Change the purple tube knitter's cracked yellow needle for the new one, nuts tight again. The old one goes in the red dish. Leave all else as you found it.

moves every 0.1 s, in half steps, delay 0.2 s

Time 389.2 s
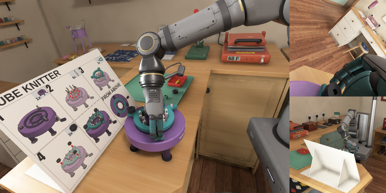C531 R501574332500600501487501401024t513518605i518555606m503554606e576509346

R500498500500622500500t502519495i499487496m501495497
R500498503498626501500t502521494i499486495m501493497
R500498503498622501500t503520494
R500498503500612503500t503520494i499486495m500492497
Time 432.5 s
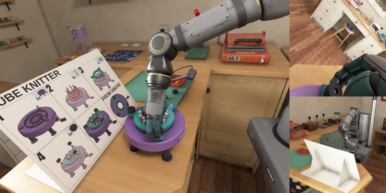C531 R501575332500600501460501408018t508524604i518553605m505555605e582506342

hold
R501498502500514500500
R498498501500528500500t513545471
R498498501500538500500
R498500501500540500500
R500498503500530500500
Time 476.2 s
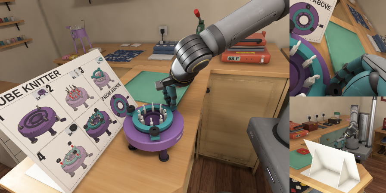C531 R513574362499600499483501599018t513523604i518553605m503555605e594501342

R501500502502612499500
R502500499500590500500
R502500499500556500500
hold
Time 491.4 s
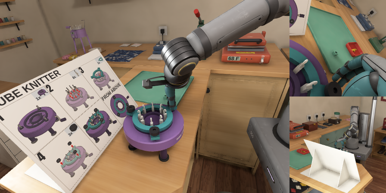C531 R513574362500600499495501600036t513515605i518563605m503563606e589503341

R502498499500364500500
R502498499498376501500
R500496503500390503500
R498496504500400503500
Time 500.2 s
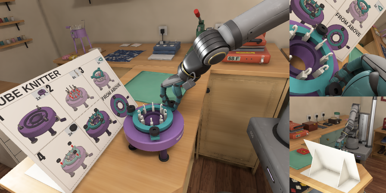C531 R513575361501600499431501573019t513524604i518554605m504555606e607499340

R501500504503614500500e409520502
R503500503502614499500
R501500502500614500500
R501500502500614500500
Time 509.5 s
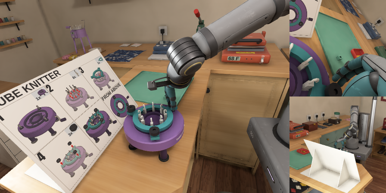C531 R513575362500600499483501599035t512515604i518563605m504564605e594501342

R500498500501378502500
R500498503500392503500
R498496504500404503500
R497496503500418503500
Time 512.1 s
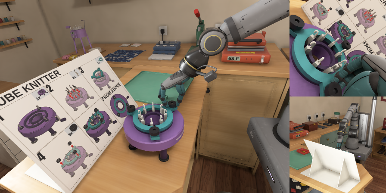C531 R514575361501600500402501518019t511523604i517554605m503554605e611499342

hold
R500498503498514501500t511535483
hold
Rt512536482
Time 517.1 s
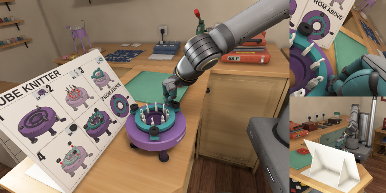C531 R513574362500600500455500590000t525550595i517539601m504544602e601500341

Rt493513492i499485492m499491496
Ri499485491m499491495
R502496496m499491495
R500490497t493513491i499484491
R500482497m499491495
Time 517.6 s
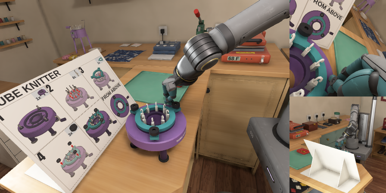C531 R513574362500600500455500590000t525550596i517538602m504543603e601500341

R502478499
R502480499t493513491i499483490
hold
Rt493514491m501497499
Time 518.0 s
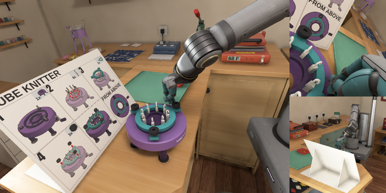C531 R513572362500600500455500590000t525550595i517538602m502541603e602500341

hold
hold
Ri499482490m500499500
hold
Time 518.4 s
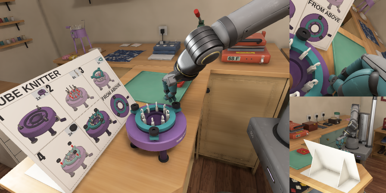C531 R513571362500600500455500589000t525550596i517538602m504534599e602500341

R500502503t493515490i499482489
Ri499481488
hold
Rm500499500
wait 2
R498496501t495513492i499484491m500502501
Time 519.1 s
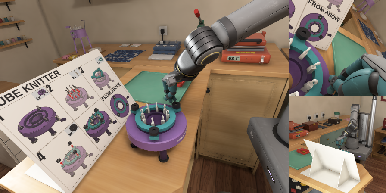C531 R513571362500600500455500589000t525550596i517538603m504532599e602500341

R498492501t493496501i500499498m499513504
Rt490474507i501518502m499522505
R501494502500498500500t489465508i501522503m499524505
R503498500500488500500i501525504m500519503
R506498498500476500500t492480503m500513501
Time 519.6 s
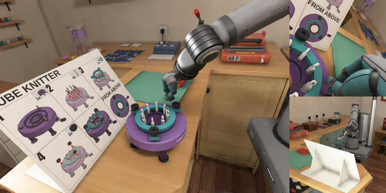C531 R513570362500600500455500589000t524543598i517542602m503547603e602500341

R507500496500466500500t496492500
R509500495500460500500
R509500495500458500500
R509500495500458500500
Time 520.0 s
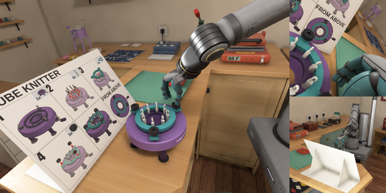C531 R514570361500600500444500583036t513515604i518564606m503564605e605499340

R509500492500458500500
R508500494500460500500
R506500495500472500500e521502506
hold
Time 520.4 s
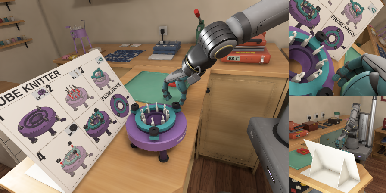C531 R516570360500600500426500567037t513515604i518564606m503564605e611499339

hold
hold
hold
hold
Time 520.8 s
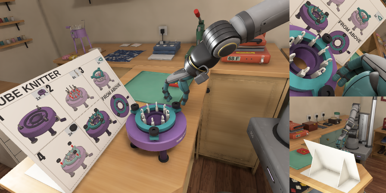C531 R517570359500600500420500560037t513515604i518564606m503564605e614499340

R500512503
R500522503
R498526501
R498522501
R500514500
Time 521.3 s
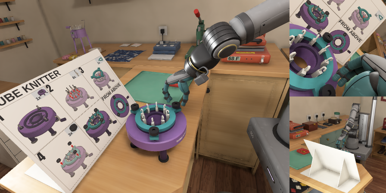C531 R517571360500600500420500560037t513515604i518564606m503564605e613499340

hold
hold
hold
Rt500503500i500496500m500497500
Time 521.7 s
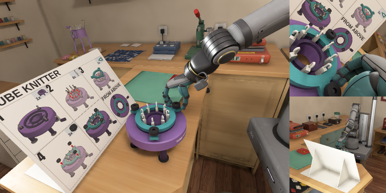C531 R517574359500600500420500560037t513515604i518564606m503564605e612499340

R498500501t500505500i500494500m500495500
Rt500505500i500494500m500495500
R498502501t500504500i500493500m500495500
Rt500504500i500493500m500495500
Ri500499499m500495500
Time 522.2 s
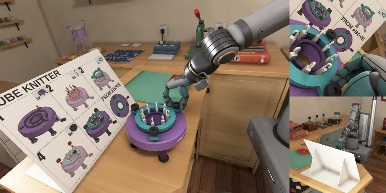C531 R517574359500600500420500560029t513518604i518559606m503560605e612499340

Rt500504500i500500499m500495500
R500500500t500504499i500493498m500499499
Rt501513497i499486497m500496498
Rt501519494i499482495m500493497
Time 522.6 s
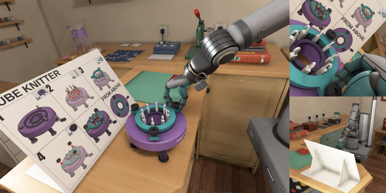C531 R516575359500600500420500560023t513521605i518557605m503556606e612499340

Rt502521493i499482494
R498500504t503523491i499481493m501492497
R494500508t503524491m501492497
R488500510
R483500514
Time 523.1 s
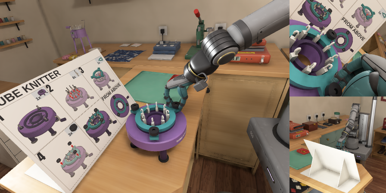C531 R516575359500600500420500560019t512523604i518554606m503555605e612499340

R481500515
R480500516t504527490i500486494m500495498
hold
R486500509
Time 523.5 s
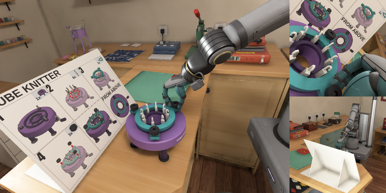C531 R515575361500600500420500560019t511520604i517550605m503553604e610499340

Rt507527490i498489496
hold
hold
hold
R491500508500496500500
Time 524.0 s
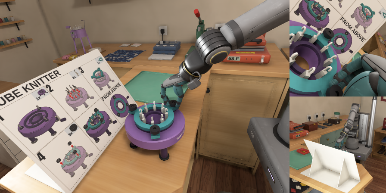C531 R514575362500600500420500560019t510521604i517549604m503554604e608499341

R489500512500492500500
R486500517500488500500t509528490
R484500518498486501500
R484500518498486501500
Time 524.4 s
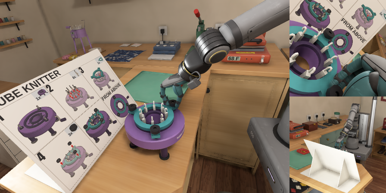C531 R513575362501600500418500558019t510520604i517549604m503554604e608499341

R484500516500486500500
R486500511
R489500509
Rt508529489i500490496
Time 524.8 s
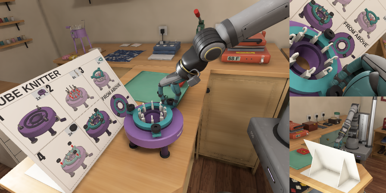C531 R512575365501600500414501551019t511520604i517549604m503554604e607499341

Rt504529488i500487495m501491497
Rt499524490m501490497
Rt495514494i500487495m501492498
R501496502t495505498i500492497m500496499
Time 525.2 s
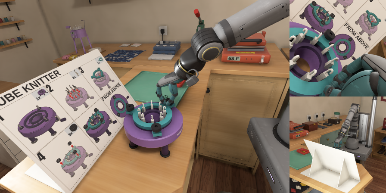C531 R510575365500600500413500550000t521540598i517544603m503551604e606499342

R502494499t493492503i500505501m500505500
R500488497t492477505i500518502m500515501
R503480497t492471505i502524502m500516501
R506474501t493471504i500520501m500514501
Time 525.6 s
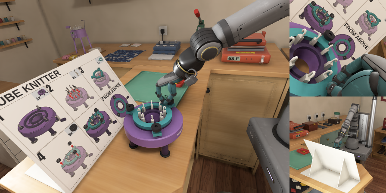C531 R510575365501600500413500550000t520539599i518545603m504552604e606499342

R510466502t492474501m500507500
R507468502t497490500
R504478502t499500500i499501500
Rt501504500
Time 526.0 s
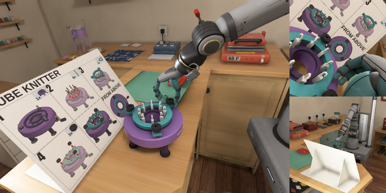C531 R511570365500600500413500550047t512508604i518567605m504568605e608499341

Rt501504500
R498498501
hold
R498498501t500497500i500503500m500503500
R503490503500498500500t500492500i500509500m500509500
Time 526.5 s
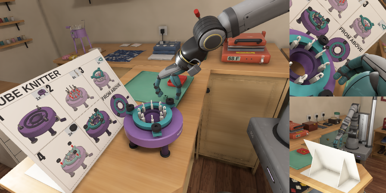C531 R511568365500600500413500550045t512510604i518568605m504568605e610499341

R507480505500496500500t500488500i500512500m500512500
R513462510500494500500
R520448518500490500500
R530438527500486500500
R540436537500484500500
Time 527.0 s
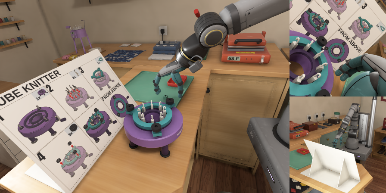C531 R512565365500600500412500548066t512501604i518579605m504579605e611499341

R551436546500482500500
R560440554499480498500
R568448563499478498500
R573456570499478498500
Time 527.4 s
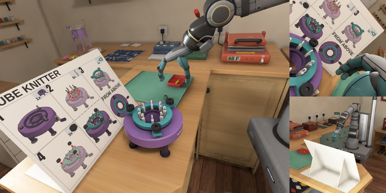C531 R518555370500600500409500541069t512498604i518580605m504580605e619500341

R571468568500480500500
R565478563500484500500
R552488551500488500500
R538494536500492500500
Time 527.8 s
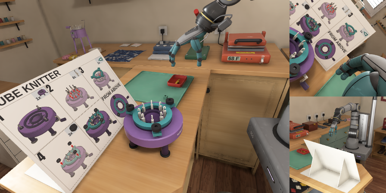C531 R530548380500600500405500530069t512498604i518580605m504580605e627501342

R523498522
R510500512500498497500
hold
hold
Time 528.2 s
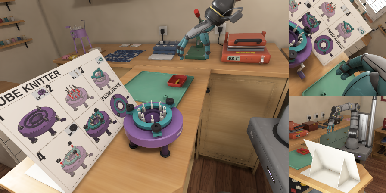C531 R538546387500600500403500524069t512498604i518580605m504580605e631503343

R498500501500500500500
hold
hold
hold
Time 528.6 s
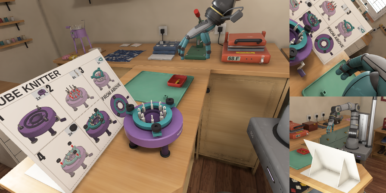C531 R538546388501600500403501524069t512498604i518580605m504580605e631503343

hold
hold
hold
hold
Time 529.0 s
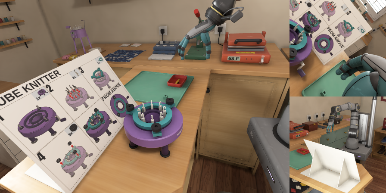C531 R538546388500600500403500524069t512498604i518580605m504580605e631503343

hold
hold
hold
hold
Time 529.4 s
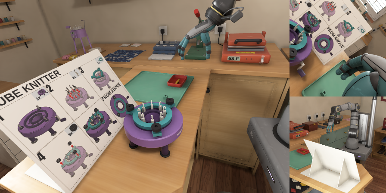C531 R538546388500600500403500524069t512498604i518580605m504580605e631503343

done
